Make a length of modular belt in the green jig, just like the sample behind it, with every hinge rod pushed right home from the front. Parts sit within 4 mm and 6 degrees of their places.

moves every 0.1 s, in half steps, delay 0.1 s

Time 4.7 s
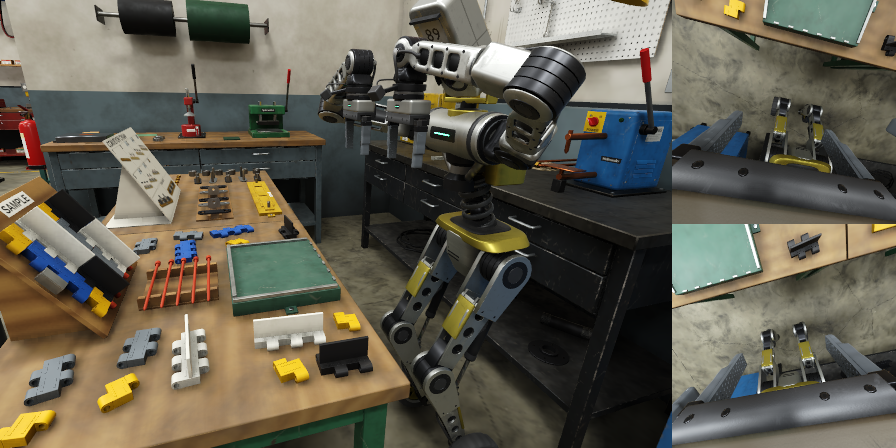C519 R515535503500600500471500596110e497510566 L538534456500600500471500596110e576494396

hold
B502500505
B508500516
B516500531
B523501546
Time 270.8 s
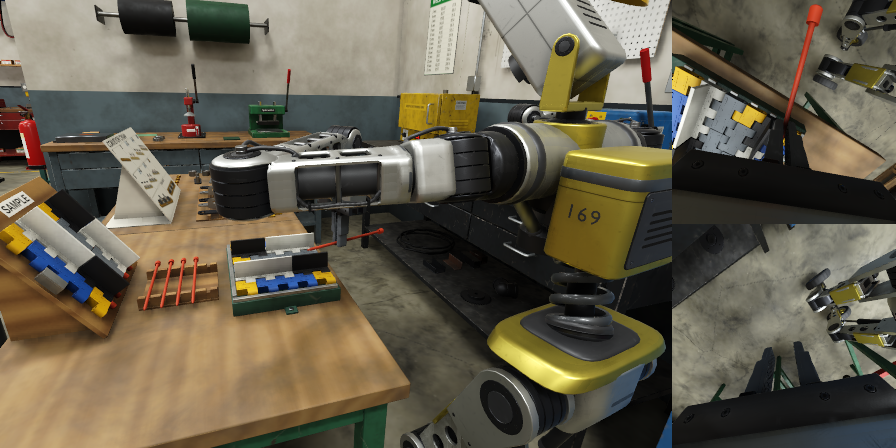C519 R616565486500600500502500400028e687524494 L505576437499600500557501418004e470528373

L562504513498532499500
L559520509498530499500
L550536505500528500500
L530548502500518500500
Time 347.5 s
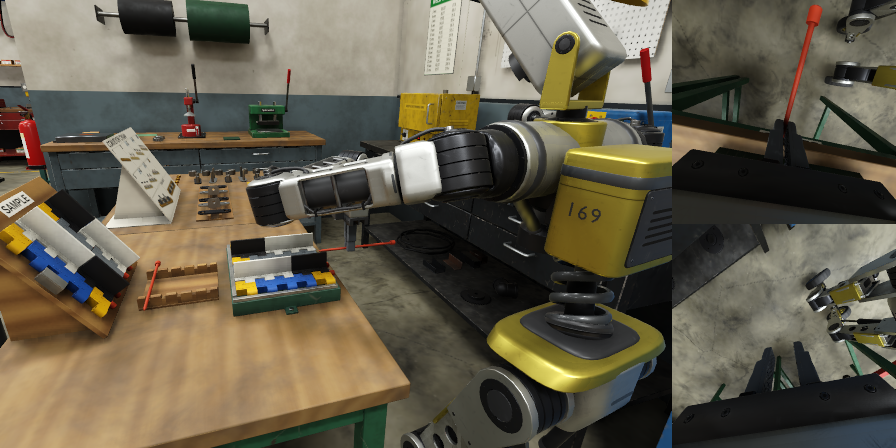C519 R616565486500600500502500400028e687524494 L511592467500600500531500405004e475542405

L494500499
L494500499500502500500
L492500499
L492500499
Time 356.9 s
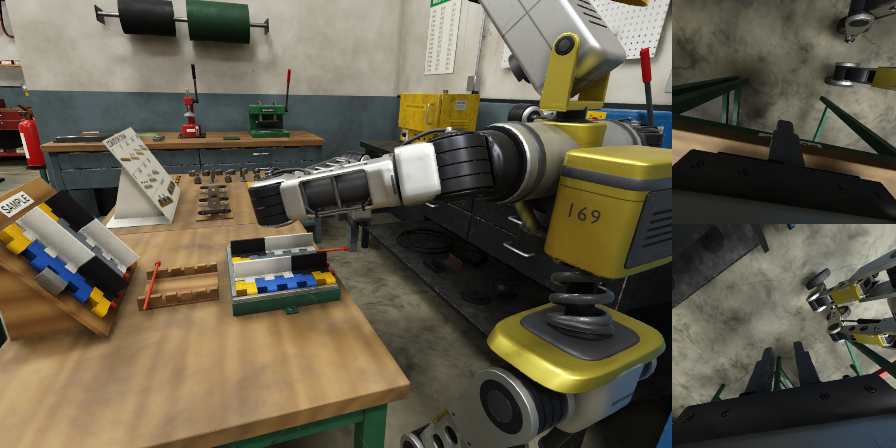C519 R616565486500600500502500400028e687524494 L512593468500600500531500405000e475542405

L490500498
L488500497
L488502497
L490500498
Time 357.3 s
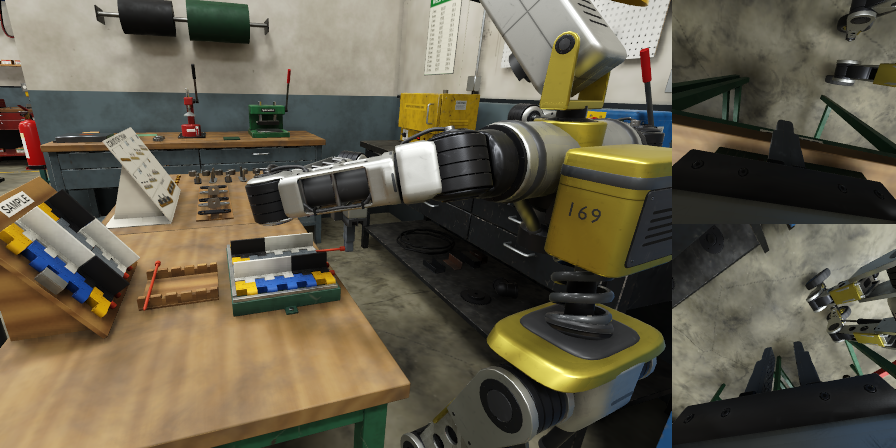C519 R616565486500600500502500400028e687524494 L509593467500600500531500405000e474541404

L490498498
L488498497
L488500497
L489500495
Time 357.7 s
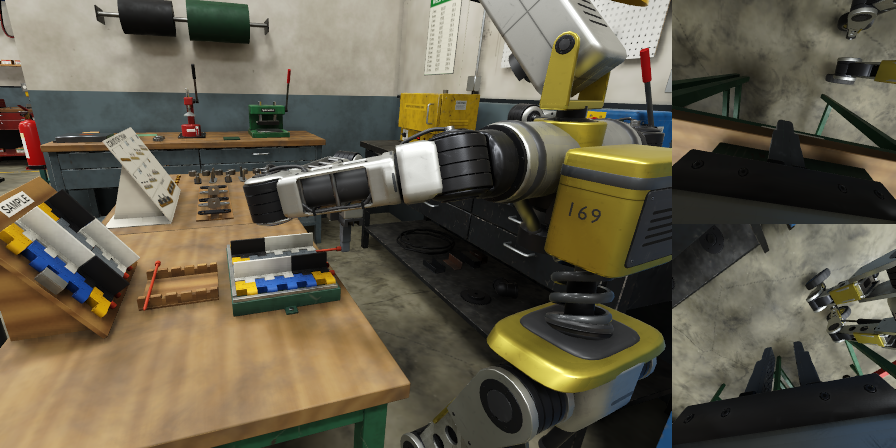C519 R616565486500600500502500400028e687524494 L507593467500600500531500405000e474540402

L491498496
L491498496
L490498498
L490500498
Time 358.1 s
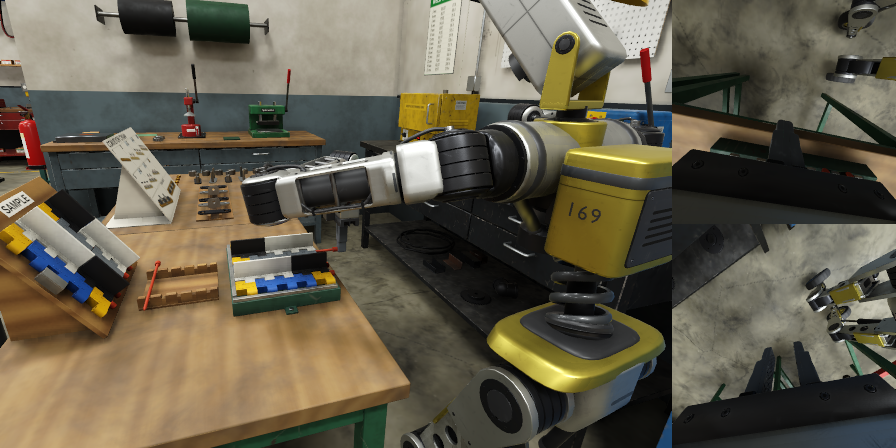C519 R616565486500600500502500400028e687524494 L505592466500600500531500405000e473540401

L488500497
L488500497
L488500497
L488502497
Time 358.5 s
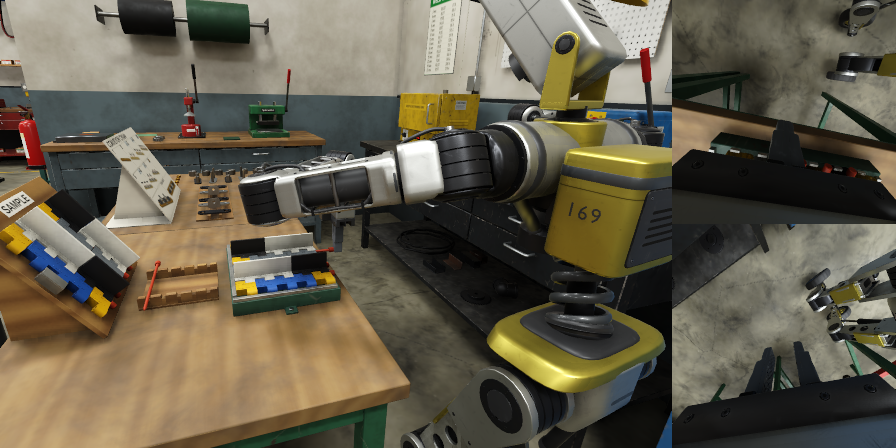C519 R616565486500600500502500400028e687524494 L502592465500600500531500405000e473540399

L491502496
L491500496
L488500497
L488500497
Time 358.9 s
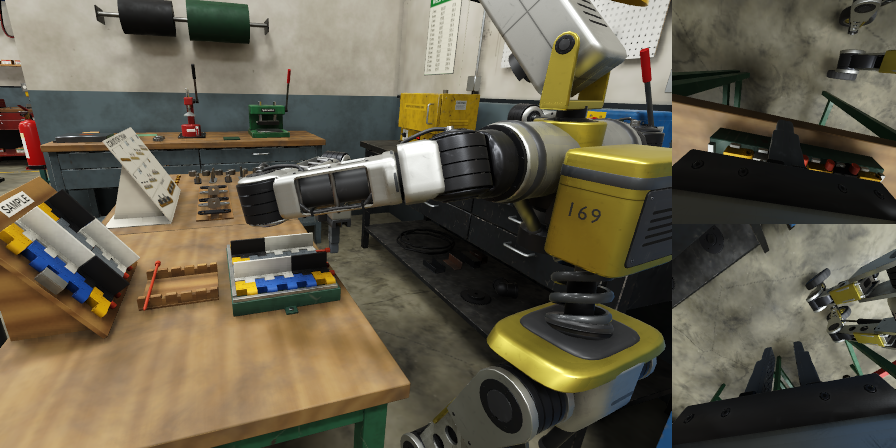C519 R616565486500600500502500400028e687524494 L500593464500600500531500405000e472539397

L490500498
L490500498
L491500496
L491500496
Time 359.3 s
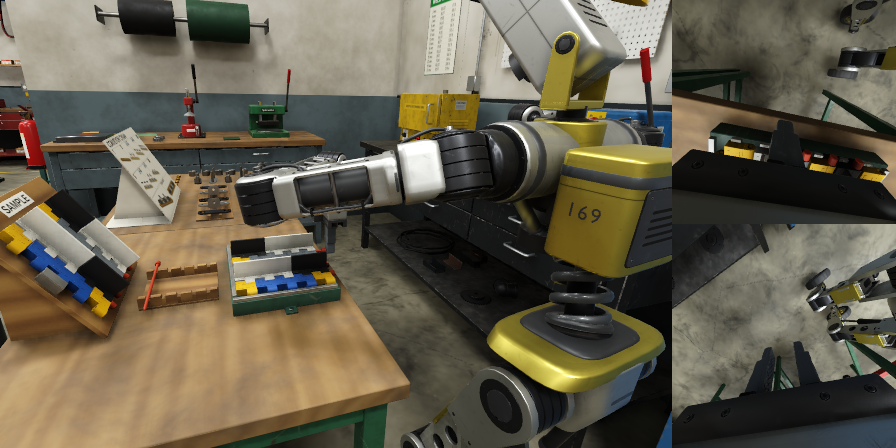C519 R616565486500600500502500400028e687524494 L497593464500600500531500405000e472539396

L491500496
L490502498
L490502498
L495500498
